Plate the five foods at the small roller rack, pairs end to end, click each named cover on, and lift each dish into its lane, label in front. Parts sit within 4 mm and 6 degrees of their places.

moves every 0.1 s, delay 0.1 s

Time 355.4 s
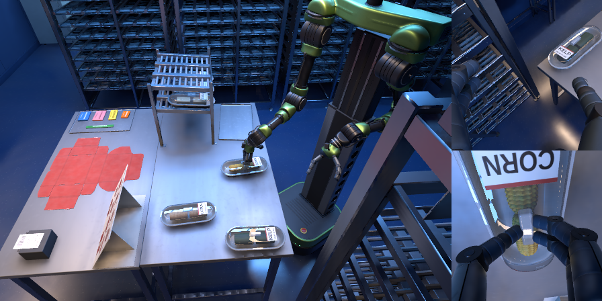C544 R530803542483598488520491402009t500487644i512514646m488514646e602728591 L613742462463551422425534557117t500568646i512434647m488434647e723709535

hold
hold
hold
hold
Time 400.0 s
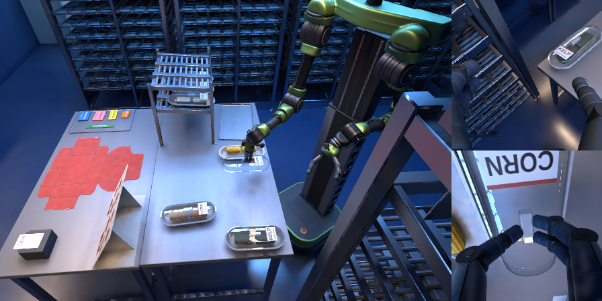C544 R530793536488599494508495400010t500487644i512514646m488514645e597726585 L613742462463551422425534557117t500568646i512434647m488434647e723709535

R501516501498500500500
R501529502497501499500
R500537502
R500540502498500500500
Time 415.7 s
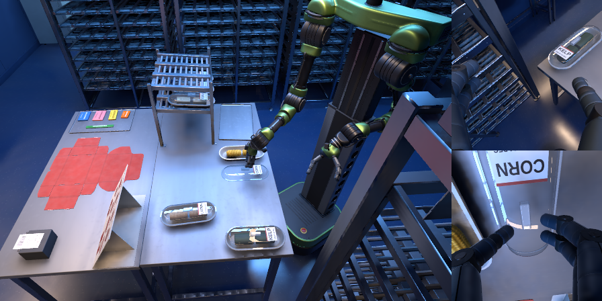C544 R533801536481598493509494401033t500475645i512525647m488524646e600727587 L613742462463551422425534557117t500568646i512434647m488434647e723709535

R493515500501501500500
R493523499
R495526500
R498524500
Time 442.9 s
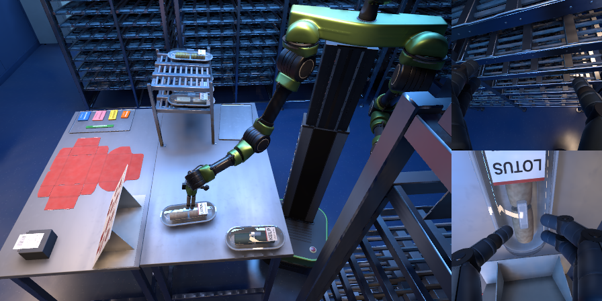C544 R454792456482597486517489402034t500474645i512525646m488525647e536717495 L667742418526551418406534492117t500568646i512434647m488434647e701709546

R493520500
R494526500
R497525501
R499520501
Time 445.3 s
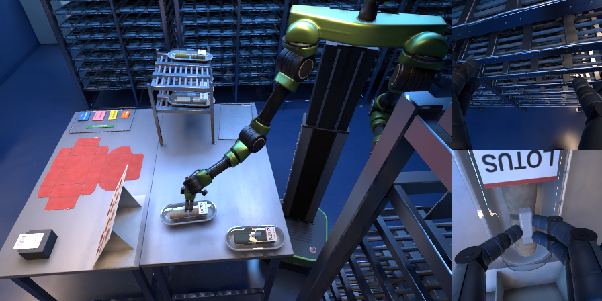C544 R451801456482597486517489402010t500487643i512513646m488513646e532714492 L667742418526550418406534492117t500568646i512434647m488434647e701709546

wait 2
R502495501
R502492501
R502486501
R501480501
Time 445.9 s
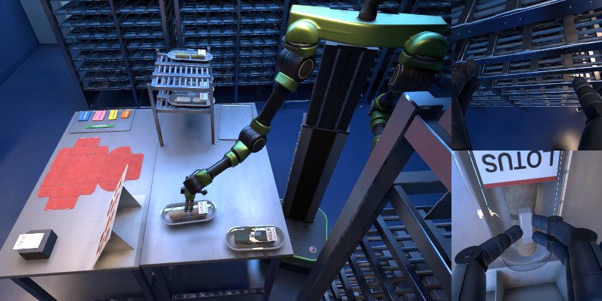C544 R451799456482597486517489402010t500487643i512513646m488513646e532715493 L667742418526550418406534492117t500568646i512434647m488434647e701709546

R502472501
R502466501
R502462501
R502462501
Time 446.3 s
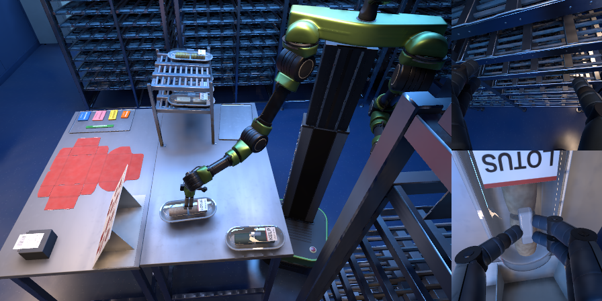C544 R452790456482597486517489402010t500487643i512513646m488513646e535717495 L667742418526550418406534492117t500568646i512434647m488434647e701709546

R502466501
R502471501
R501478500
R501484501501500500500
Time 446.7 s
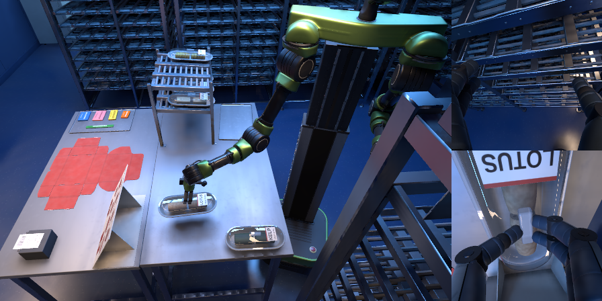C544 R452781456482597486517489402010t500487643i512513646m488513646e536717495 L667742418526550418406534492117t500568646i512434647m488434647e701709546

R501490501
hold
hold
hold
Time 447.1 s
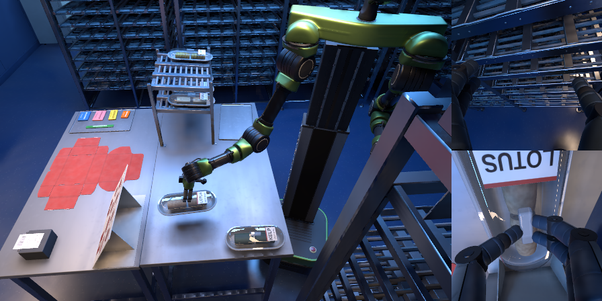C544 R452779456482597486517489402010t500487643i512513646m488513646e536717495 L667742418526551418406534492117t500568646i512434647m488434647e701709546

hold
B500500499
B496501491
B490503476
B483505459
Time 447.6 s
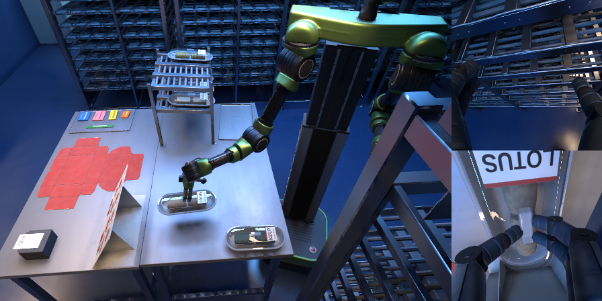C544 R451779460482598487515490402010t500487643i512513646m488513646e536717500 L665743417524551417406534494117t500568646i512434647m488434647e702709545

B478507446
B474508437
B472509433
B473509434
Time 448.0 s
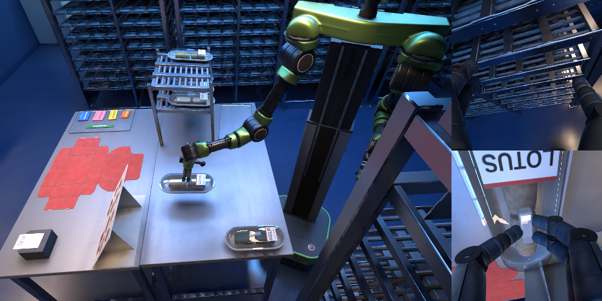C544 R448779501480597490498489401010t500487643i512513646m488513646e540718527 L653742423510550414407534509117t500568646i512434647m488434647e711709542

B476508440
B481506451
B487504465
Rt500526486i500476488m500475487 B493502482
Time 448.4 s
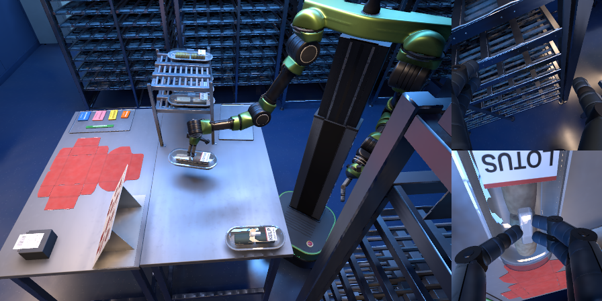C544 R453779540478597493482489402010t500487643i512513646m488513646e546717548 L642742429496550414409534524117t500568646i512434647m488434647e717709537

hold
hold
hold
hold
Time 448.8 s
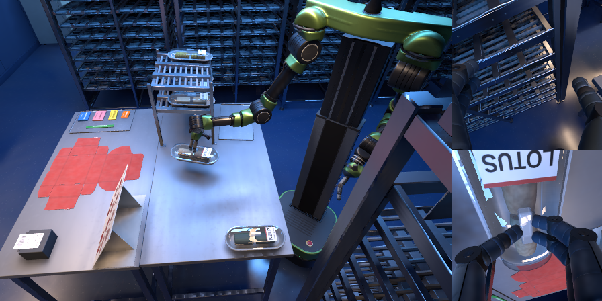C544 R453779544479597494480489403010t500487643i512513646m488513646e546717549 L640742429494551414410534526117t500568646i512434647m488434647e718709536

hold
hold
hold
hold
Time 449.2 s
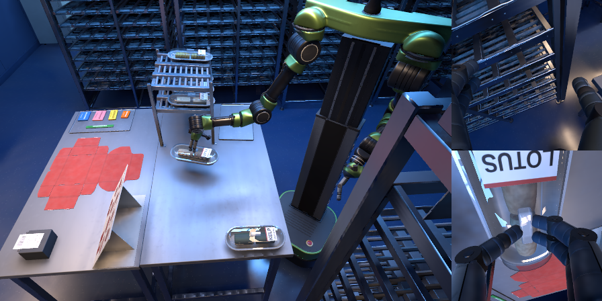C544 R453779544478597494480489403010t500487643i512513646m488513646e546717549 L640742430494550414410534526117t500568646i512434647m488434647e718709537

hold
R500495500
R498492500
R495485499500499500500
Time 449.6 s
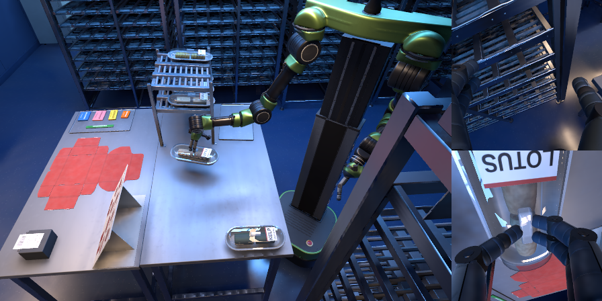C544 R453779544479597494480489403010t500487643i512513646m488513646e546717549 L640742429494551414410534526117t500568646i512434647m488434647e718709537

R491478499
R485470498500498501500
R480463498500498501500
R475454497499497501500
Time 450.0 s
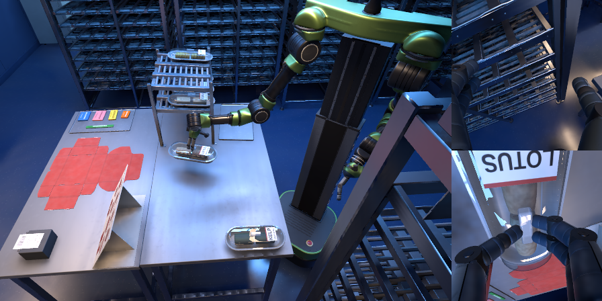C544 R449772543478597494481489402010t500487643i512513646m488513646e542715548 L640742430494550414410534526117t500568646i512434647m488434647e718709537

R473447498499497501500
R471441500499497501500
R470436503500497501500
R471434506500497501500
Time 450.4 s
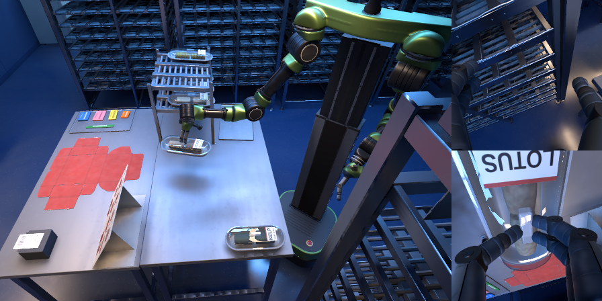C544 R440756543478597492485488402010t500487643i512513646m488513646e532708547 L640742430494551414410534526117t500568646i512434647m488434647e718709537

R472432508500497501500
R473432510500497501500
R474432512499497501500
R476432515499496501500
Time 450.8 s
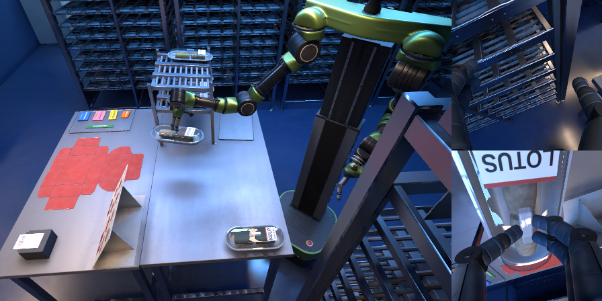C544 R430735545477597491488488401010t500487643i512513646m488513646e522699547 L640742430494550414410534526117t500568646i512434647m488434647e718709537

R478431519
R480431522500497501500
R482432525500497502500
R485433529500497502500
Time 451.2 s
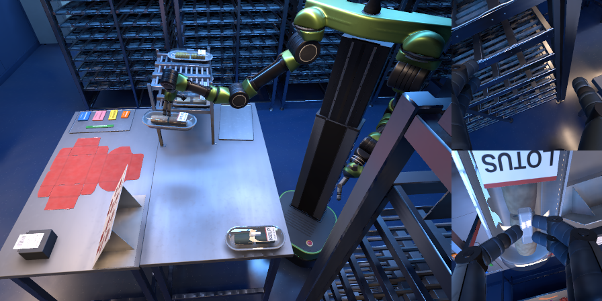C544 R422714551477597489492487401010t500487643i512513646m488513646e512688550 L640742430494550414410534526117t500568646i512434647m488434647e718709537

R487434532500496501500
R490436537500496501500
R493438540500496501500
R497442546500497501500
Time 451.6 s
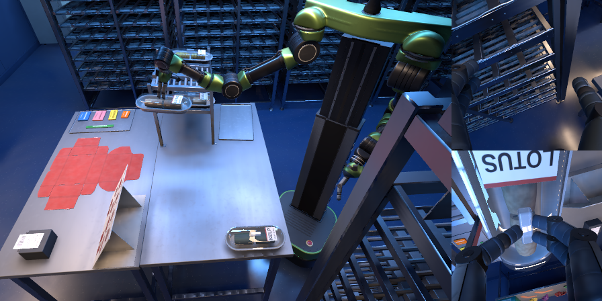C544 R416691563476596488497487401010t500487643i512513646m488513646e505676556 L640742430494550414410534526117t500568646i512434647m488434647e718709537

R501445550500497501500
R505451554499497501500
R509456558499497501500
R514462562500497501500t500525487i500476487
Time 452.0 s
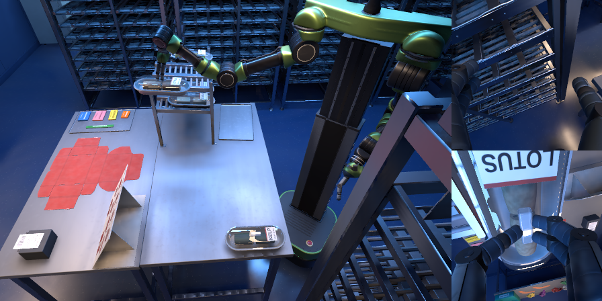C544 R416677578476596487500486401010t500487643i512513646m488513646e502668565 L640742430494550414410534526117t500568646i512434647m488434647e718709537

R518468564500497501500
R522475566500497501500
R525482566500497501500
R528489566500497500500
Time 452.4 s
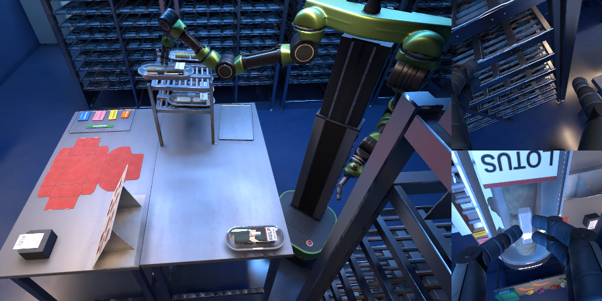C544 R422667601476596485504486401010t500486644i512513645m488513646e503665578 L640742430494550414410534526117t500568646i512434647m488434647e717709537

R531494566500497500500
R533499565500497500500
R534503565
R535507563500498501500
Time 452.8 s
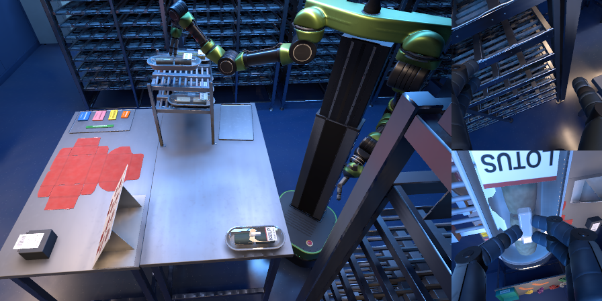C544 R432667623476596484507486401010t500486644i512513645m488513646e507668590 L640742430494550414410534526117t500568646i512434647m488434647e717709537

R536510562500498501500
R536514559
R535515556500498500500
R532515549
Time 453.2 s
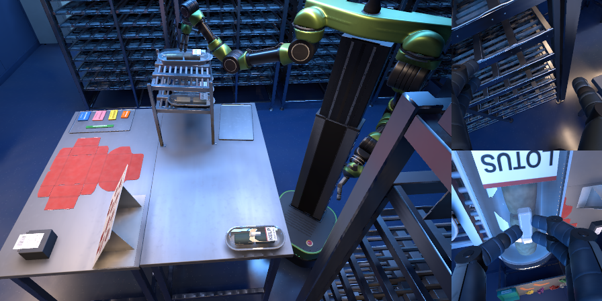C544 R441671640476596484509485401010t500486644i512513645m488513646e515672602 L640742430494550414410534526117t500568646i512434647m488434647e717709537

R529513543
R524510534
R519509527
R514506519500499500500
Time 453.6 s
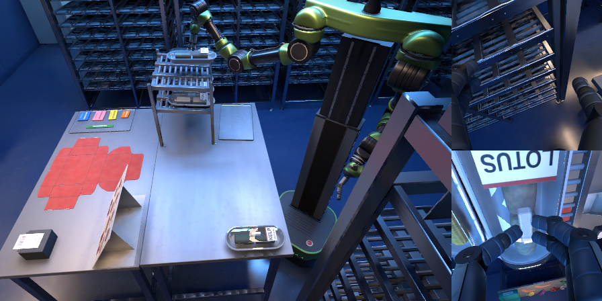C544 R451677655477596483510485402010t500486644i512513645m488513646e520675608 L640742430494550414410534526117t500568646i512434647m488434647e717709537

R510503512
R506500506
hold
hold
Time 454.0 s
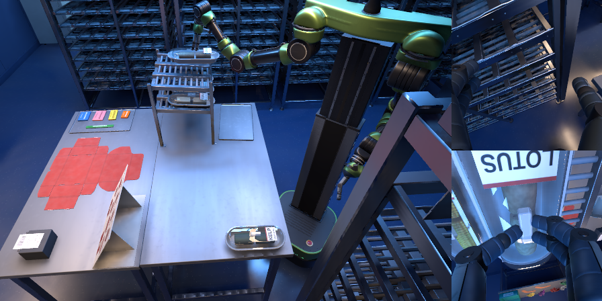C544 R453678658477596483511485402010t500486644i512513645m488513646e522676610 L640742430494550414410534526117t500568646i512434647m488434647e717709537

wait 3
R503497499
R503497498
hold
hold
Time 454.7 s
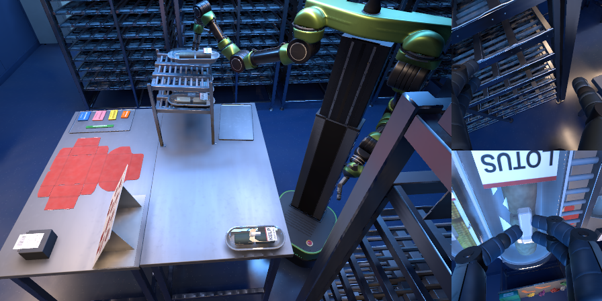C544 R453678658477596483511485402010t500486644i512513645m488513646e522676610 L640742430494550414410534526117t500568646i512434647m488434647e717709537

hold
hold
R498501499500500501500
R493505499501500502500
R486512498501500503500
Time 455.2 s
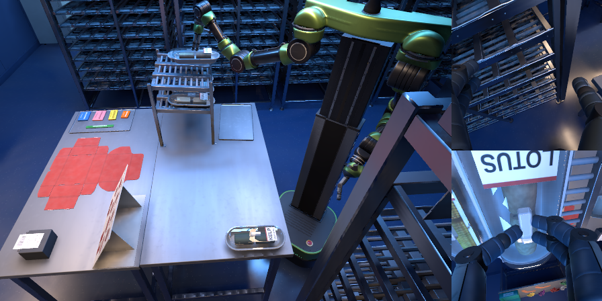C544 R452679658476596483511485402010t500486644i512513645m488513646e522676609 L640742430494550414410534526117t500568646i512434647m488434647e717709537

R481517497501501503500
R477522496501501503500
R477525496501501504500
R484525497
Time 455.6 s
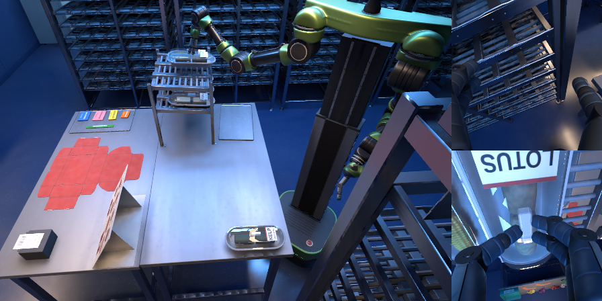C544 R445686657473595484511487401010t500486644i512513645m488513646e521678607 L640742430494550414410534526117t500568646i512434647m488434647e717709537

R492523498
R499518499
R503513500
R504506500
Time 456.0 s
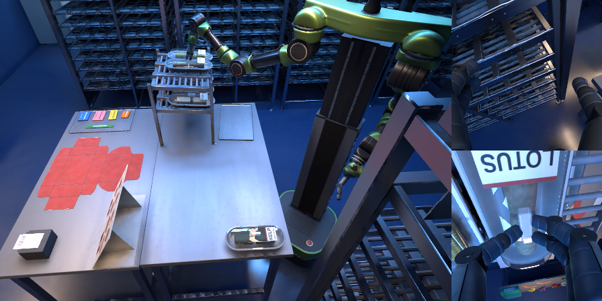C544 R442694657471595485511487401010t500486644i512513645m488513646e522681605 L640742430494550414410534526117t500568646i512434647m488434647e717709537

hold
hold
hold
hold
R502498499
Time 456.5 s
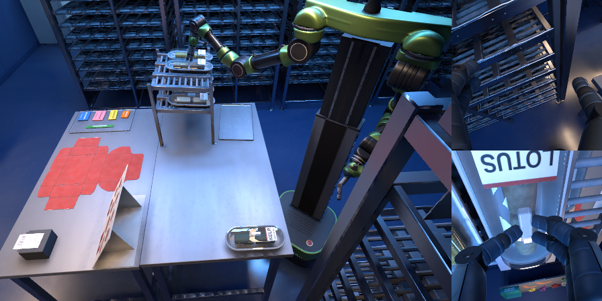C544 R443695657471595485511487401010t500486644i512513645m488513646e523682605 L640742430494550414410534526117t500568646i512434647m488434647e717709537

R503499499
hold
R503500499t500519491i500481491m500481491
R503499499t500507498i500493498m500493498
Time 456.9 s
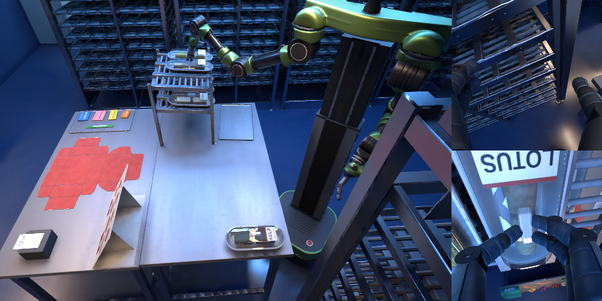C544 R443695657471595485511487401010t500486644i512513645m488513646e523683605 L640742430494550414410534526117t500568646i512434647m488434647e717709537

Rt500499500i500501500m500501500
R502497499t500499500i500502500m500502500
R502496499
R501494499
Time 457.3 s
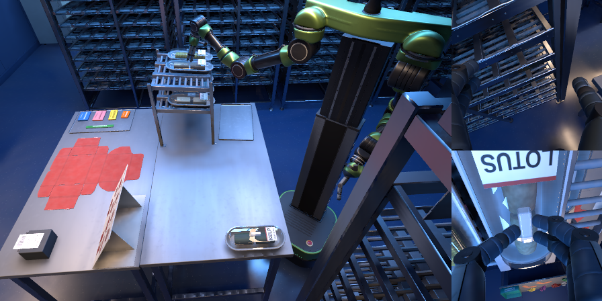C544 R443695657471595485511487401015t500484644i512515646m488515646e523683605 L640742430494550414410534526117t500568646i512434647m488434647e717709537

R501494499
R501493499t500501499i500499499
R501493499t500497499i500502499m500503500
R502493499t500497500i500502500
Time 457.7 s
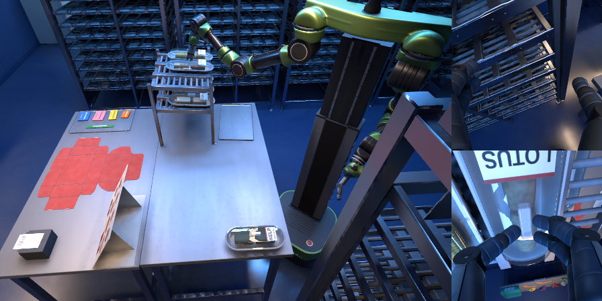C544 R443693657471595485511487401014t500484644i512515645m488515646e523682606 L640742430494550414410534526117t500568646i512434647m488434647e717709537

R502494499t500496501i500504501m500505500
Rt500497501i500504501
Rt500497501
hold
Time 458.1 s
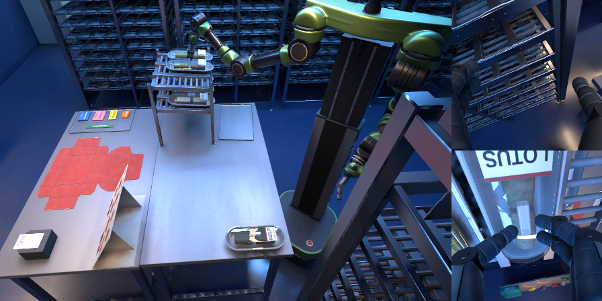C544 R444692657471595485511487401023t500479645i512520646m488520646e522681606 L640742430494550414410534526117t500568646i512434647m488434647e717709537

Rt500498501
Ri500501501
Rm500501501
R500492498t500496500i500505500m500505500
R499480495t500496500i500504500
R493471484500502501500m500504500
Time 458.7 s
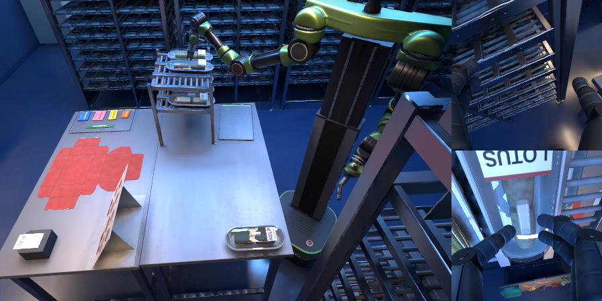C544 R443688656471595485510487401032t500475645i512524646m488524646e522680606 L640742430494550414410534526117t500568646i512434647m488434647e717709537

R485470467499505501500
R476478448499508502500
R469489432499510503500
R465500422498511503500
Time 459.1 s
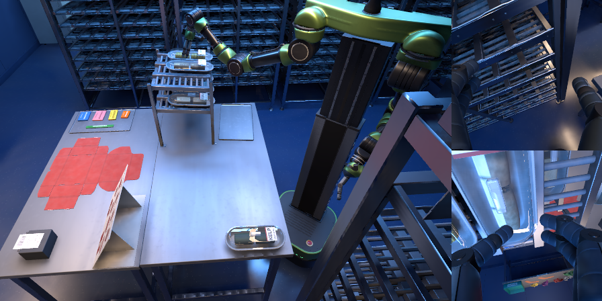C544 R436682643468594486504487401034t500474645i512524647m488525646e516678599 L640742430494550414410534526117t500568646i512434647m488434647e717709537

R464507418498512503500
R464510417497513504500
R466512417497513504500
R468514416496514504500
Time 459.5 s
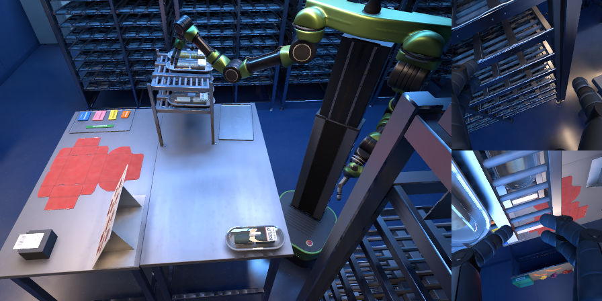C544 R424685617463592489490484402034t500474645i512524647m488525646e511680584 L640742430494550414410534526117t500568646i512434647m488434647e718709537

R469515416496515504500
R471517416495516504500
R473519416495516504500
R476521416494517503500
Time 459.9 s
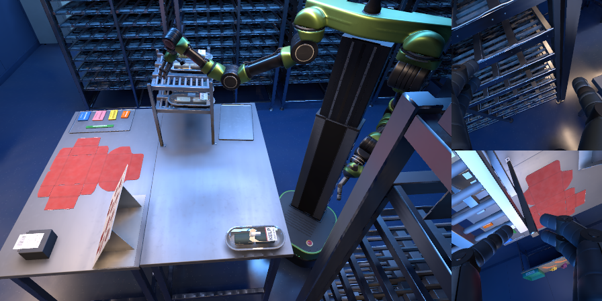C544 R412692586456590492472478407034t500474645i512524647m488525646e507679569 L640742430494550414410534526117t500568646i512434647m488434647e718709537

R479524415493518503500
R483526416492519503500
R488530417491520503500
R493533418490521503500
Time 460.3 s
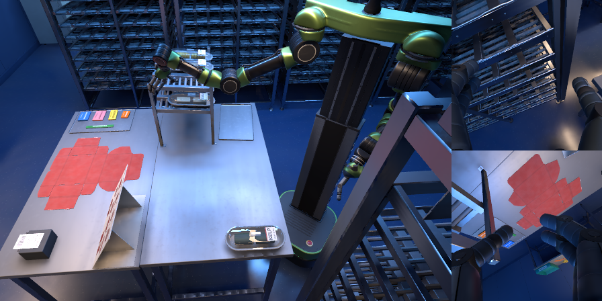C544 R406700562452588494456470415034t500474645i512524647m488525646e505677555 L640742430494551414410534526117t500568646i512434647m488434647e718709537

R499537419488523503500
R506540421487524502500
R512544423486525502500
R520547426485526501500
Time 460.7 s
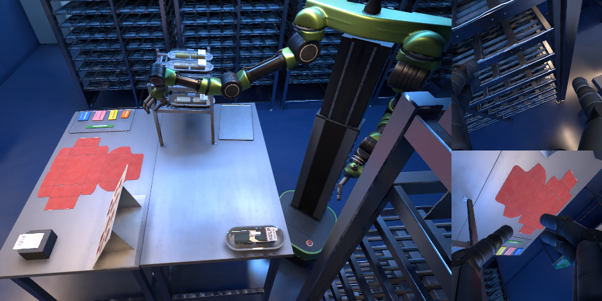C544 R406713536448586495437459434034t500474645i512524647m488525646e507676543 L640742430494551414410534526117t500568646i512434647m488434647e718709537

R527550430484526500500
R535551435482527499500
R541552440482527498500
R548552445481527497500
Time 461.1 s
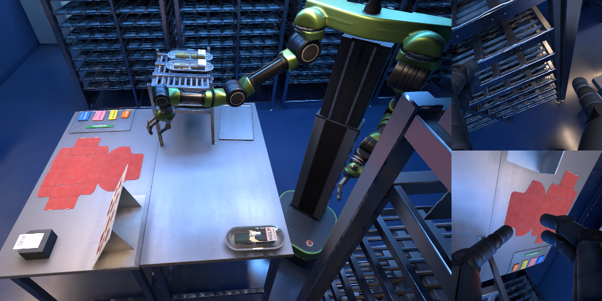C544 R417732511447585496420449469034t500474645i512524647m488525646e513684535 L640742430494551414410534526117t500568646i512434647m488434647e718709537

R554551449482527496500
R558550453482527495500
R562549455482527495500
R565548458483527494500
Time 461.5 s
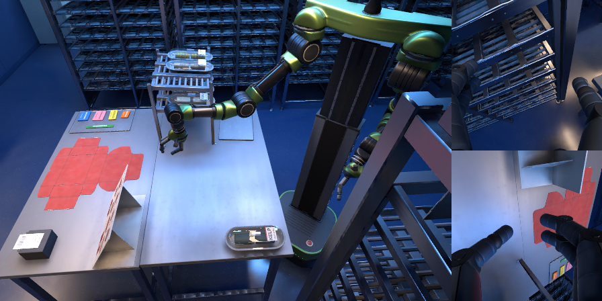C544 R433747497449586495414449501034t500474645i512524647m488525646e525698533 L640742430494551414410534526117t500568646i512434647m488434647e718709537

R567546459484527494500
R569543460484527493500
R571541460485528493500
R572539460486528493500
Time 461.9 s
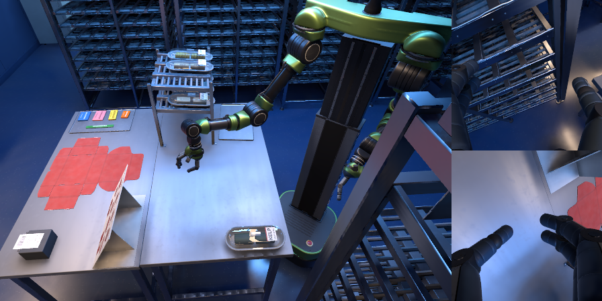C544 R457763481454589495417460540034t500474645i512524647m488525646e541711533 L640742429494551414410534526117t500568646i512434647m488434647e718709537

R573537459487528493500
R573535458488527493500
R573533457489527493500
R573531455490527492500
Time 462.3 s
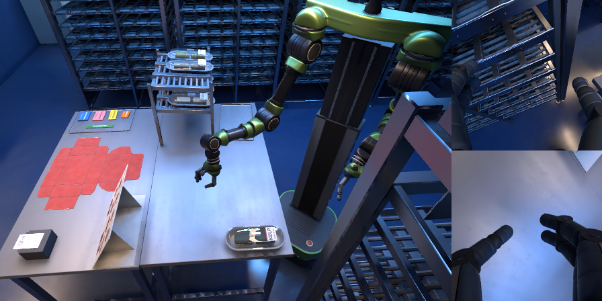C544 R478774469459591497430471565034t500474645i512524647m488525646e557719534 L640742429494551414410534526117t500568646i512434647m488434647e718709537

R572529453491528492500
R572526451492528493500
R571523449493528493500
R571521446494527493500
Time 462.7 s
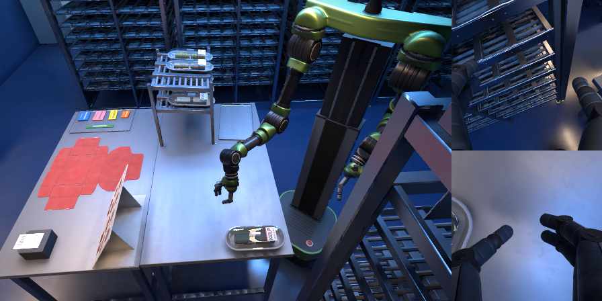C544 R504784451467594501455483588034t500474645i512524647m488525646e567722533 L640742429494551414410534526117t500568646i512434647m488434647e718709537

R569518443495527493500
R567515441496526493500
R564512441497526494500
R558509445498523494500
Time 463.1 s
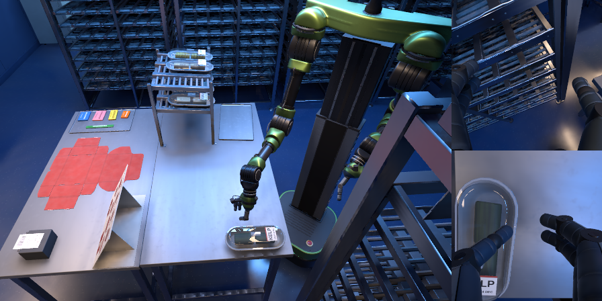C544 R522789434474596506479488597034t500474645i512524647m488525646e572720524 L640742429494551414410534526117t500568646i512434647m488434647e718709536

R548507454499519495500
R534504467499513497500
R519502482
R508500493499503499500
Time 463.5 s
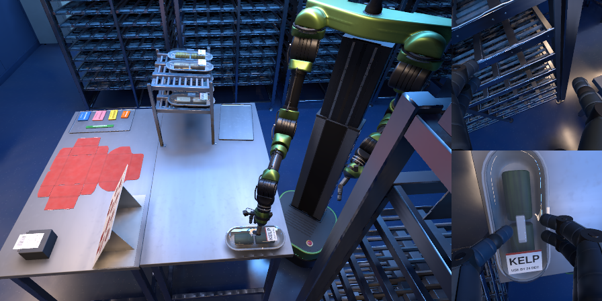C544 R535791421479597510496489599034t500474645i512524647m488525646e574715513 L640742429494551414410534526117t500568646i512434647m488434647e718709537

hold
L500499502
hold
hold
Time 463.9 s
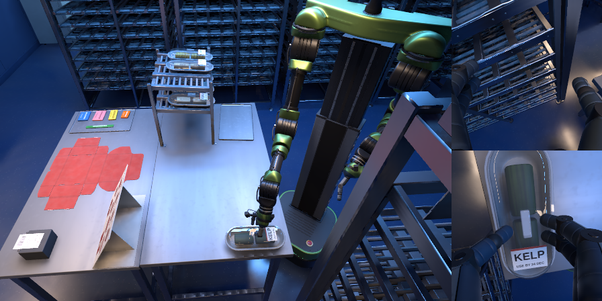C544 R536791421480598509496490599034t500474645i512524647m488525646e574715513 L640742429494551414410534526117t500568646i512434647m488434647e718709537

hold
R500499502
R499500503
hold
R499500503
